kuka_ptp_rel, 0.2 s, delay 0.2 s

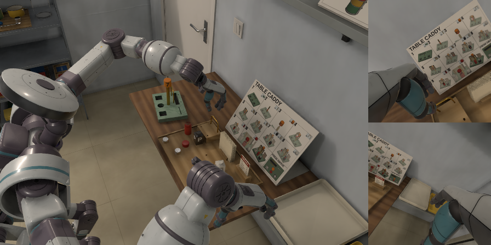R joints 114 75 -39 105 79 -96 24, 676 -498 336, 0 0 -100, 100 0 0, 119, tips 21 -13 152, 30 130 154, 6 130 155. L joints 145 43 -100 100 69 -75 68, 848 165 176, -1 1 -100, -99 -14 1, 22, tips 22 -37 154, 33 -79 154, 9 -79 155. Torso joints 276. Camera 386 -908 1122, 21 71 -67, 96 -28 0

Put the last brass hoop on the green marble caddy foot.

R: PTP_REL {A1 -0.07, A2 0.05, A3 -0.01, A4 -0.07, A5 0.03, A6 0.10, A7 -0.08}
L: PTP_REL {A1 -0.15, A2 -0.15, A3 0.00, A4 -0.12, A5 -0.13, A6 0.03, A7 0.06}
L: GRIP(22.6)
